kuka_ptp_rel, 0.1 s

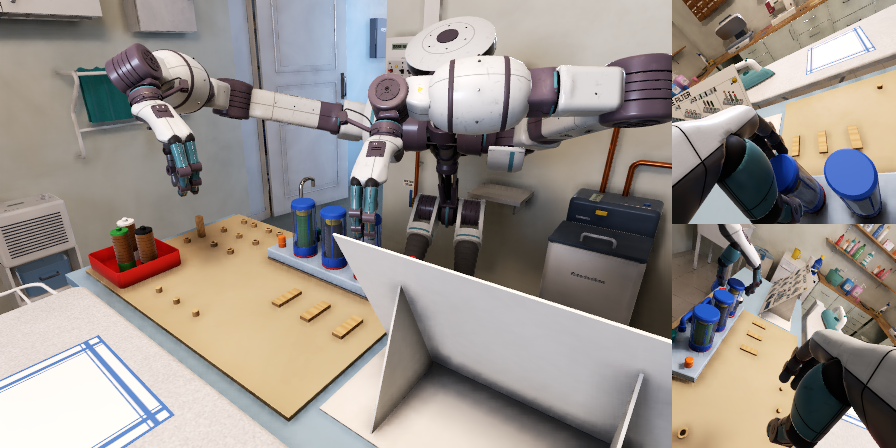R joints -28 118 78 77 126 -77 -47, 790 -435 232, 0 0 -100, 47 88 0, 55, tips 21 21 153, 30 96 155, 6 95 155. L joints 147 27 -96 112 72 -88 94, 713 -51 163, -1 -2 -100, -99 -14 1, 64, tips 21 -16 153, 30 -100 154, 6 -100 154. Torso joints 280. Base. Camera 1444 192 479, -85 -36 -38, -38 92 -2

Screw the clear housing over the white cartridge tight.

R: GRIP(54.7)
L: PTP_REL {A1 0.88, A2 -2.55, A3 -1.16, A4 -2.31, A5 2.96, A6 -4.41, A7 8.81}
L: GRIP(63.7)
